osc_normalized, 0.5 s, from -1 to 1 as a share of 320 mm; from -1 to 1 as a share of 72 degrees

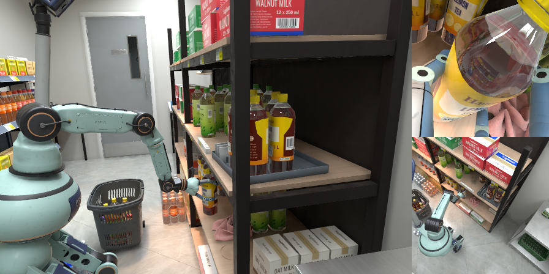R 636 262 600, 94 10 -31, 11 -99 0, 84, tips 0 -50 154, 37 29 151, -43 30 152. Base. Camera 292 -1009 1204, 24 94 -24, 97 -26 -4

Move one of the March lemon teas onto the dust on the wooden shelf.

[0.018, 0.004, -0.027, -0.001, 0.001, 0.004, 0.03, 0.000, -0.045, 0.009, 0.004, 0.030, 0.001, -0.017, 0.038, 0.004, 0.000, 0.000, 0.000]
